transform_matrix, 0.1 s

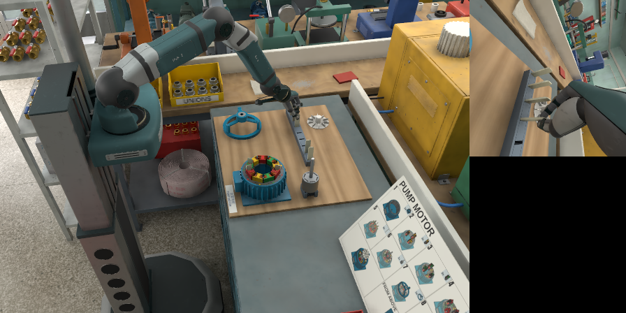R 667 294 92, 37 -24 -90, 55 84 0, 0, tips 15 38 124, 17 53 125, 7 44 71. Base. Camera 250 -994 1113, 9 73 -68, 99 -15 -4
matrix: -0.752 0.546 0.369 0.667 0.490 0.838 -0.240 0.294 -0.440 0.000 -0.898 0.092; gripper: 0.000; thumb: 0.015 0.038 0.124; index: 0.017 0.053 0.125; middle: 0.007 0.044 0.071
base: 0.000 0.000 0.000

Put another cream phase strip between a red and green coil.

matrix: -0.752 0.546 0.369 0.667 0.490 0.838 -0.240 0.293 -0.440 0.001 -0.898 0.093; thumb: 0.017 0.047 0.120; index: 0.018 0.044 0.122; middle: 0.007 0.044 0.069
